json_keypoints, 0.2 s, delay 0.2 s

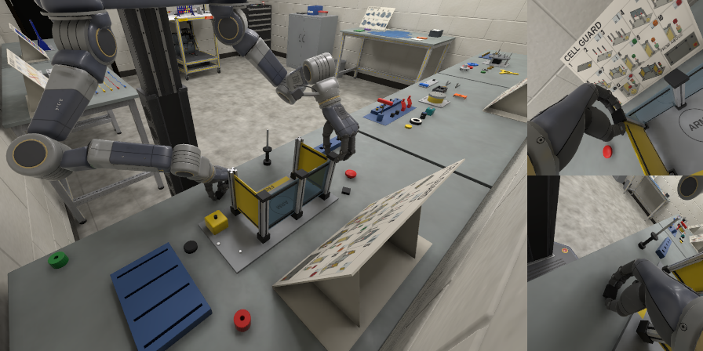R 320 -41 15, 0 0 -100, -39 92 0, 25, tips 15 26 125, 24 66 126, 6 67 125, -10 41 66, -21 39 60. L 555 224 177, 0 0 -100, -100 4 0, 25, tips 15 -26 124, 24 -66 125, 7 -66 125, -10 -42 56, -22 -42 51. Base. Camera 875 -306 568, -60 50 -63, 64 77 0
{"right": {"points": [320.8, -40.9, 135.2, 329.1, -61.9, 15.2, 311.6, -20.0, 15.2], "thumb": [15.2, 25.9, 124.7], "index": [24.2, 65.7, 126.0], "middle": [6.3, 66.9, 125.2], "ring": [-9.8, 40.6, 65.9], "little": [-21.1, 38.7, 59.8]}, "left": {"points": [554.4, 224.4, 297.4, 532.3, 224.9, 177.4, 576.9, 223.0, 177.5], "thumb": [15.3, -26.0, 124.4], "index": [24.2, -65.9, 125.1], "middle": [6.8, -65.6, 124.7], "ring": [-10.4, -42.4, 56.0], "little": [-21.8, -41.6, 50.6]}, "base": [0.0, 0.0, 0.000]}

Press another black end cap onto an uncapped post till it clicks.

{"right": {"points": [319.3, -41.4, 135.6, 324.3, -54.1, 15.6, 313.6, -28.6, 15.7], "thumb": [16.3, 41.2, 120.7], "index": [22.9, 56.5, 123.9], "middle": [6.3, 60.2, 123.2], "ring": [-9.8, 40.6, 63.9], "little": [-21.1, 38.8, 57.8]}, "left": {"points": [553.6, 226.0, 312.6, 524.1, 226.9, 192.6, 583.1, 224.2, 192.6], "thumb": [15.3, -19.2, 124.4], "index": [24.2, -73.2, 125.1], "middle": [6.8, -73.3, 124.7], "ring": [-9.8, -40.2, 60.7], "little": [-21.4, -39.9, 55.3]}}
